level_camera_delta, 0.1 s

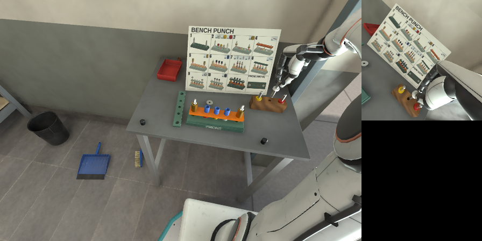R 412 438 562, 0 100 0, -6 0 100, 0, tips 21 52 176, 23 80 178, 9 64 89, -14 60 80, -31 60 72. Base. Camera 597, 0 78 63, 100 0 0

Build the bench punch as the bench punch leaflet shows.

R493469497500500500501t501510497i501491497m500500500r499500501l501500500 B500500500
